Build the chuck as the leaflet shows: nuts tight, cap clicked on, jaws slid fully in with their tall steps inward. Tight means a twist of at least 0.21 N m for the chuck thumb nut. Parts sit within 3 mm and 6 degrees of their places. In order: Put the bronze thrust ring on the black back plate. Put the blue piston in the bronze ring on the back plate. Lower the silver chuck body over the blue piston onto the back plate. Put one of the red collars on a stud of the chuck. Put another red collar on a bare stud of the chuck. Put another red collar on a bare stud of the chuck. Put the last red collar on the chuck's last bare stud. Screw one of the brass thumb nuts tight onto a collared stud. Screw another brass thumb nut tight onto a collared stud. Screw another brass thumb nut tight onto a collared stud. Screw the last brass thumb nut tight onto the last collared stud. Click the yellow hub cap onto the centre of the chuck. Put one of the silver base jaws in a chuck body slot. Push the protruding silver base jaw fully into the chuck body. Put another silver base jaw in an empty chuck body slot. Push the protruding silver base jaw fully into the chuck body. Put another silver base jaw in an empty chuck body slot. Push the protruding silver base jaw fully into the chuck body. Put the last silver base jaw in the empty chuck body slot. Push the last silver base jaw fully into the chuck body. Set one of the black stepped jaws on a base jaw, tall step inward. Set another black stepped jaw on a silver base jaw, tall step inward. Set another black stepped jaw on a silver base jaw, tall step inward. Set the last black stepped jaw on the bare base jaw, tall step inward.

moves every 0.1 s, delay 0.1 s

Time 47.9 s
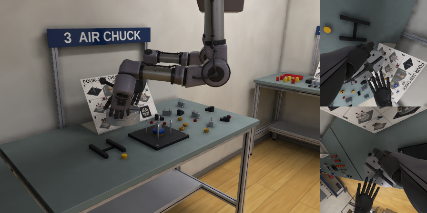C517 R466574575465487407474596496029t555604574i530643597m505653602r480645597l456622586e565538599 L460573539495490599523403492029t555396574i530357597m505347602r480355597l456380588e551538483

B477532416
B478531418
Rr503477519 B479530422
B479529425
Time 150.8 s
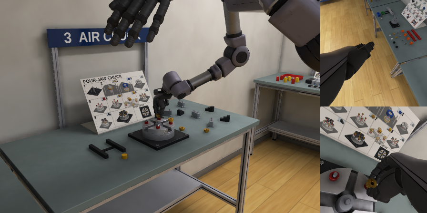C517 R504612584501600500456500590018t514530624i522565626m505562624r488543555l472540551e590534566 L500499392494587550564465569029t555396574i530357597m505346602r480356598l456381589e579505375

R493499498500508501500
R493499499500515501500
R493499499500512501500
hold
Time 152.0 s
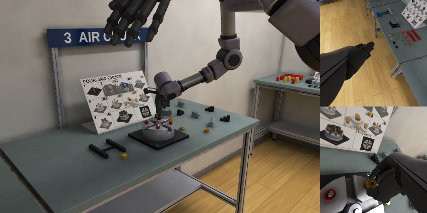C517 R504612584500600500498500600018t514530624i522565626m505562624r488543555l472540551e581537561 L500499392494587550564465569029t555396574i530357597m505346602r480356598l456380588e579505375

hold
R496499501500508500500
R496499501500516500500
R496499501500521500500
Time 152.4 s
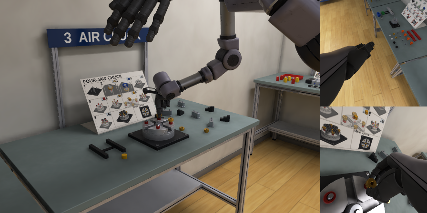C517 R504612584500600500505500600018t515530624i522565626m505562624r488543555l472540551e580537561 L500499392494587550564465569029t555396574i530357597m505346602r480356598l456380588e579505375

R496499501500520500500
R496499501501513500500
hold
R497499501
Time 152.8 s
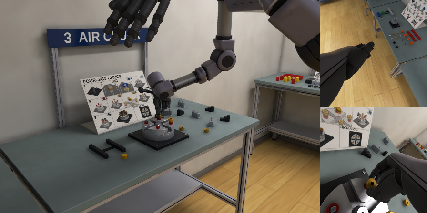C517 R503612584500600500526500597018t514530624i522565626m505562624r488543555l472540551e574538560 L500499392494587550564465569029t555396574i530357597m505346602r480356598l456380588e579505375

R497499501500501500500
R497499501500502500500
R497499502500509500500
R497499502500516500500
R497499502500521500500
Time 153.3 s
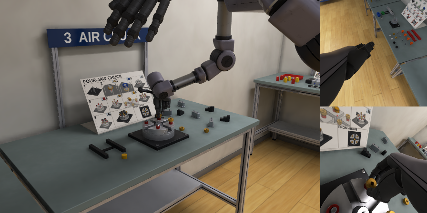C517 R504612584500600500530500595018t513530624i522565626m505562624r488543555l472540551e573538560 L500499392494587550564465569029t555396574i530357597m505346602r480356598l456380588e579505375

R497499502500521500500t511536483
R499499501500513500500 Ll500501500
hold
Ll499498497
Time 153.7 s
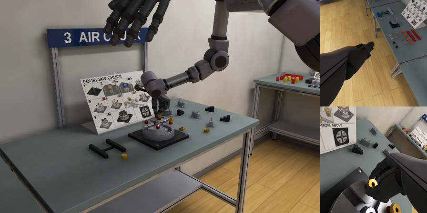C517 R503612584500600500553500585019t516530624i522563625m505564625r488543555l472540551e567538560 L499499392494587550564465569029t555396574i530357597m505346602r480356598l457381590e579505375

Ll499496495
R500499500500503500500
R500499500500509500500
R500500501500516500500t507535483m500485493
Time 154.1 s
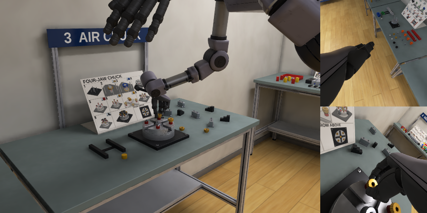C517 R503612584500600500557500582019t516530624i522563625m505564625r488543555l472540551e566538561 L500499392494587550564465569029t555396574i530357597m505346602r480356598l456381589e579505375

R500500501500521500500
R500499500500521499500
R501499500500513499500
Rt502533485i499483493m500483492
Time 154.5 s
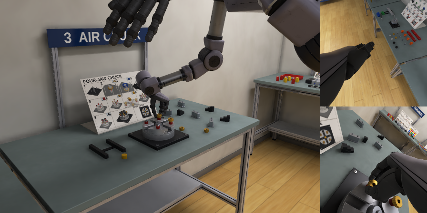C517 R502612585500600500574500567016t520532623i522561625m505565625r488543555l472540551e561538562 L499499392494587550564465569029t555396574i530357597m505346602r480356598l456380589e579505375

R502500497t498529487m500482491
Rt495521490i499486495m500484493
Rt496515493
R499501495t495506498i499493498m500490496r500499503l500499502
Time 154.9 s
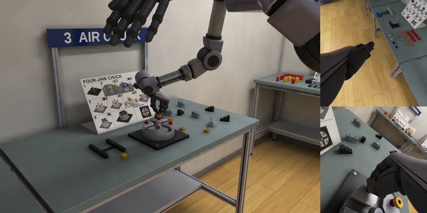C517 R502612586500600501576499565000t526549618i521556624m505562624r488543555l472540551e560537563 L499499393494586550564465569029t555396574i530357597m505346602r480356598l456380589e579505375

R498501497t493488504i501505500m500500499r500497506l501498505
Rt492475506i501513501m500508501r500499507l500499506
R498501496499498500500t491471507i501515502m500509501r500498507l500499505
R500502494499496500500t489468506i501510501r500499505l500499504
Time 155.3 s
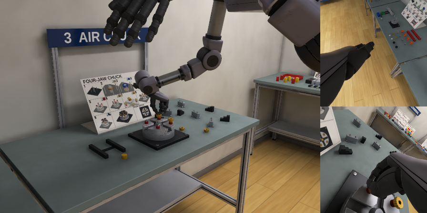C517 R502611587500600501576499565007t524544619i522565625m505567625r489541562l473539557e559537563 L499499392494586550564465569029t555396574i530357597m505346602r480356598l456380588e579505375

R502502494499494500500t489477502m500503500
R502500498500489500500t497497500m500500499
R501500498500481500500t501505500m500499500
R502501497500467500500t503507500
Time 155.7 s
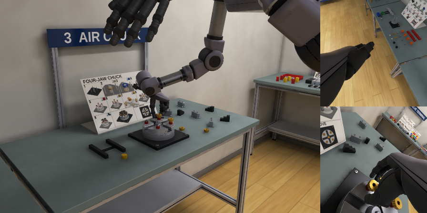C517 R502612585500600500567500574039t513517625i523571625m505571625r489540566l473538560e561538562 L499499392494587550564465569029t555396574i530357597m505346602r480356598l456380588e579505375

R502500499500453501500
R502500499500446501500
R501500500500444500500t500501500
R500500500500444500500
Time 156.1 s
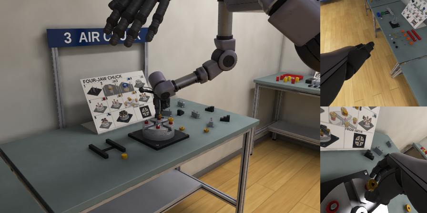C517 R503612584501600500509500600034t515522625i523571625m505571625r489540566l473538560e576538560 L500499392494587550564465569029t555396574i530357597m505346602r480356598l456380588e579505375

R500500500500443501500
R501500500500443501500
R501499500499444501500
R501499500499444501500
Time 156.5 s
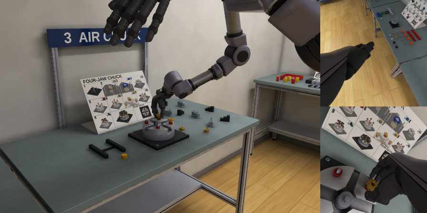C517 R503612584501600501435500576034t515522625i523571625m505571625r489540566l473538560e592533568 L500499392494587550564465569029t555396574i530357597m505346602r480356598l456380588e579505375

R501499500499445501500
R501499500499449501500
R499499501499455501500
R500500501499458501500 Ll500501500
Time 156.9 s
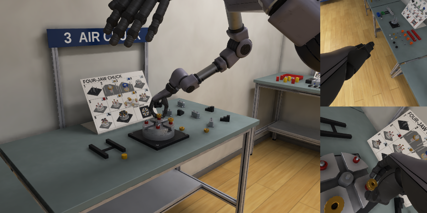C517 R503612584501600501401501511034t515522625i523571625m505571625r489540566l473538560e598525583 L500499392494587550564465569029t555396574i530357597m505346602r480356598l456380588e579505375

R500499501499460500500
R500499501499460500500 Ll499498497
R499499501499459499500 Ll499496495
R500499500499457499500
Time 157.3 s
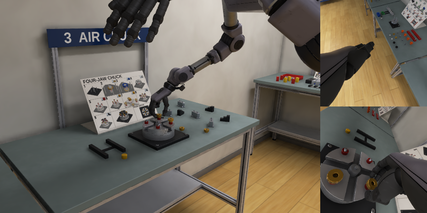C517 R503612584500600501410500456034t515522625i523571625m505571625r489540566l473538560e593520597 L500499392494587550564465569029t555396574i530357597m505346602r480356598l457382590e579505375

R500498500499458499500
R499498499498472500500
hold
hold
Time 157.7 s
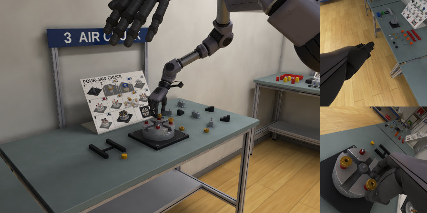C517 R503612584499600501440500420034t515522625i523571625m505571625r489540566l473538560e582515607 L499499392494587550564465569029t555396574i530357597m505346602r480356598l456381589e579505375

hold
R499499500499501499500t500503500i500499500m500498500
R499500500499502499500t500506500i500495500m500495500
R499500500500505499500t500506500m500495500
